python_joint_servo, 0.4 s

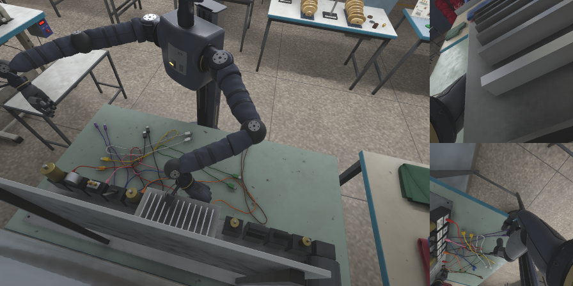R joints 87 29 -83 28 -64 98 -103, 655 -244 155, -24 91 -34, 9 -33 -94, 10, tips 18 29 107, 18 65 108, 6 43 74, -10 41 66, -22 40 59. L joints 73 63 -86 91 52 -104 150, 505 502 34, 20 11 -97, 47 -88 0, 0, tips 15 -35 105, 19 -56 108, 7 -45 62, -10 -42 56, -22 -42 51. Torso joints 654. Base. Camera 684 678 862, -46 -34 -82, -65 76 5
right.servo_j([1.514, 0.502, -1.442, 0.493, -1.121, 1.716, -1.796])
right.gripper.move(0.010)
right.move_thumb(0.018, 0.029, 0.107)
right.move_index(0.018, 0.065, 0.108)
right.move_middle(0.006, 0.043, 0.074)
right.move_ring(-0.010, 0.041, 0.066)
right.move_little(-0.022, 0.040, 0.059)
left.servo_j([1.266, 1.103, -1.509, 1.592, 0.910, -1.813, 2.625])
left.gripper.move(0.000)
left.move_thumb(0.015, -0.035, 0.105)
left.move_index(0.019, -0.056, 0.108)
left.move_middle(0.007, -0.045, 0.062)
left.move_ring(-0.010, -0.042, 0.056)
left.move_little(-0.022, -0.042, 0.051)
torso.move(0.654)
base.move(0.000, 0.000, 0.000)

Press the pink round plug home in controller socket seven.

right.servo_j([1.515, 0.490, -1.443, 0.473, -1.122, 1.720, -1.802])
right.gripper.move(0.011)
right.move_thumb(0.017, 0.028, 0.106)
right.move_index(0.018, 0.066, 0.108)
right.move_middle(0.006, 0.044, 0.074)
left.servo_j([1.266, 1.097, -1.507, 1.572, 0.907, -1.802, 2.616])
left.move_thumb(0.015, -0.034, 0.105)
left.move_ring(-0.011, -0.042, 0.056)
left.move_little(-0.021, -0.042, 0.051)
